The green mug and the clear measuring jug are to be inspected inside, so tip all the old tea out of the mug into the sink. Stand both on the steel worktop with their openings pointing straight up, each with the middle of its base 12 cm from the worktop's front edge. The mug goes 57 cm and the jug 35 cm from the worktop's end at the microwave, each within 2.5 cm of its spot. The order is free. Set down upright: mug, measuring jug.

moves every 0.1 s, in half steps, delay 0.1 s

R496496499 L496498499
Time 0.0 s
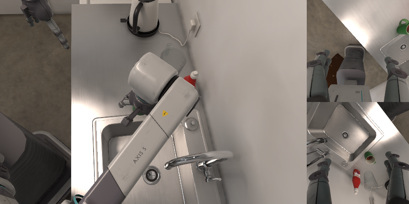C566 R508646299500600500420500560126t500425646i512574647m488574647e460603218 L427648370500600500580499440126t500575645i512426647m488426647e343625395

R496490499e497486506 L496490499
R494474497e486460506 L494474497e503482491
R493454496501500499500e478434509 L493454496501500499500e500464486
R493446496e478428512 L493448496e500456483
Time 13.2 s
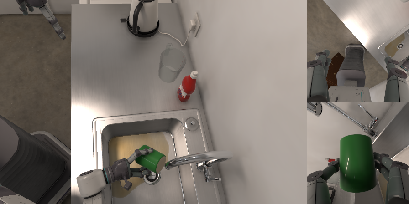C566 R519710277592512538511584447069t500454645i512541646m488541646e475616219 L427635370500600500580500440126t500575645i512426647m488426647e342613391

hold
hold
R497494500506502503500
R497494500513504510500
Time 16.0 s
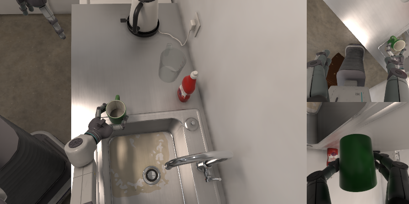C566 R482708326542547578412500547069t500454645i512541646m488541646e470631201 L427635371500600500580500440126t500575645i512426647m488426647e343613391

R428500589501472499500
R434506583501474499500
R442514575501478499500
R456524557501484499500
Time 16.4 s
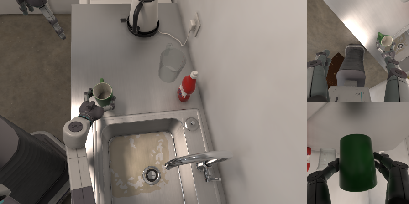C566 R467709345525546585404500529069t500454645i512541646m488541646e471659205 L427635370500600500580500440126t500575645i512426647m488426647e343613391

R467534537501490499500
R478538520500494500500
R486532509
R493520504
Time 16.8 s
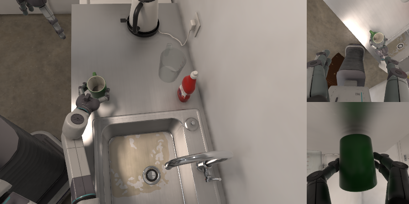C566 R460716354518546587402500521069t500454645i512541646m488541646e469675212 L427635371500600500580500440126t500575645i512426647m488426647e343613391

R496510501
R496502501
hold
hold
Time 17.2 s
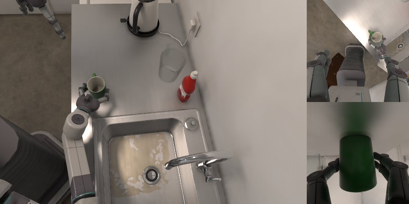C566 R459719355518546587402500520069t500454645i512540646m488541646e469678213 L427635370500600500580500440126t500575645i512426647m488426647e343613391

R497500497
hold
Rt500521498i500482498m500483498
Rt500507500i500494500m500494500
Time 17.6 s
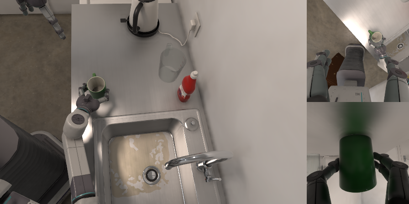C566 R459719355518546587402500520069t500454645i512540646m488541646e469678213 L427635370500600500580500440126t500575645i512426647m488426647e343613391

Rt500499500i500501500m500501500
R496498499t500499500i500501500m500501500
R497496500t500499500i500502500m500502500
R497494500t500499500i500502500m500502500
